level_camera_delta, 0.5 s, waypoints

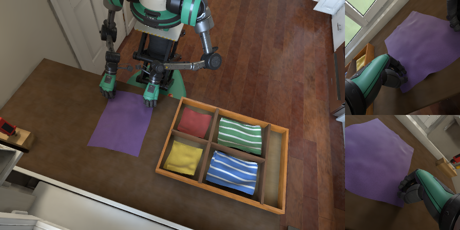R -266 1019 664, 0 100 0, -31 0 -95, 6, tips 15 36 124, 21 57 125, 4 58 125, -13 58 121, -27 60 109. L -63 1019 625, 0 100 0, 31 0 95, 6, tips 15 -36 125, 20 -57 126, 4 -57 125, -13 -58 122, -28 -60 109. Base. Camera 1764, 6 88 47, 100 -7 0

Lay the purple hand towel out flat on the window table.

R508502530501498500499t499500501i500500500m500500500r500500500l500500500 L506502523500499500501t500500499i501499500m500500501r500500500l500500500 B500500500
